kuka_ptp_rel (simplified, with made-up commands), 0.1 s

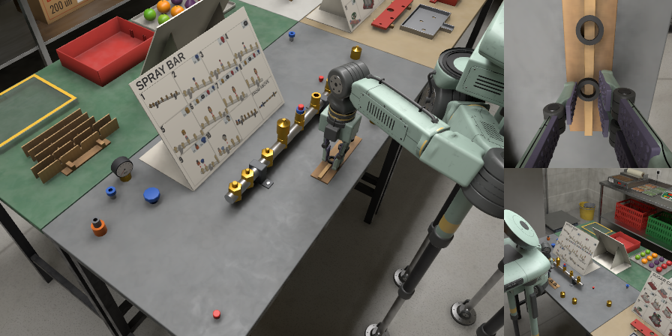R joints -120 105 74 143 -112 -87 -114, 426 195 29, 0 0 -100, -100 2 0, 22. Torso joints 618. Base. Camera 177 935 830, 37 -55 -75, -83 -56 0

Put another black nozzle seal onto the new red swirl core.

PTP_REL {A1 0.51, A2 0.55, A3 -1.51, A4 -0.94, A5 -1.53, A6 -0.80, A7 -0.02}
GRIP(17.3)
